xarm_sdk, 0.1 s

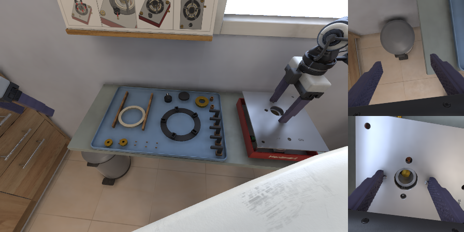R 351 -502 102, 0 -1 -100, -91 41 0, 87. L 590 285 144, 28 -13 -95, -44 -90 0, 93. Base. Head -20 52. Camera 141 -26 519, 58 -21 -79, -34 -94 0
right.set_servo_cartesian([350.6, -502.2, 101.6, -180.0, -0.3, -114.4])
right.set_gripper_position(581)
left.set_servo_cartesian([590.5, 285.3, 143.7, -180.0, -17.9, -25.9])
left.set_gripper_position(621)
base.move(0.0, 0.0, 0.0)
head.move(-20.0, 51.9)

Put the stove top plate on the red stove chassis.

right.set_servo_cartesian([350.9, -501.3, 98.6, -180.1, -0.3, -114.4])
right.set_gripper_position(516)
left.set_servo_cartesian([590.7, 285.5, 143.6, -180.0, -18.0, -25.8])
base.move(-0.1, 0.0, 0.0)
head.move(-20.0, 51.8)
